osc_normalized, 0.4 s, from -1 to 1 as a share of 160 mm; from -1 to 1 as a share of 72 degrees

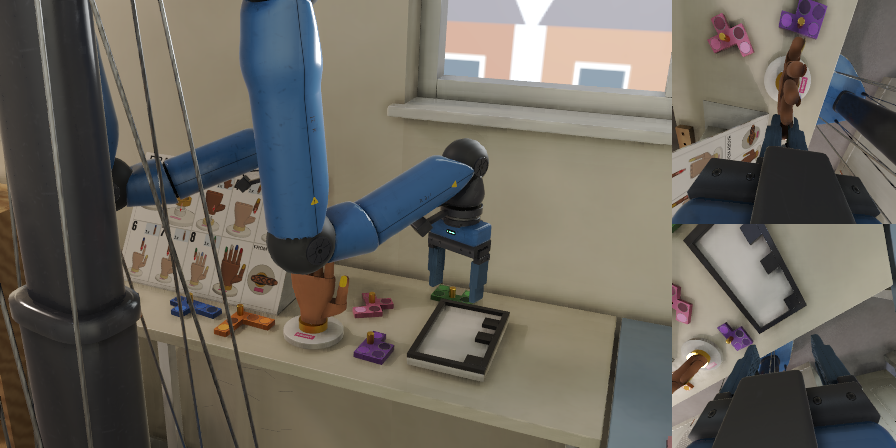R 390 -341 179, 0 0 -100, -21 -98 0, 74. L 362 -18 180, 3 -7 -100, -98 -17 -2, 12. Base. Camera -656 -769 741, 78 50 -37, 54 -84 0

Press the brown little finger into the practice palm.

[0.000, 0.000, 0.000, 0.000, 0.000, 0.000, -0.58, 0.007, 0.005, -0.048, 0.000, 0.000, 0.000, 1.00, 0.000, 0.000, 0.000]
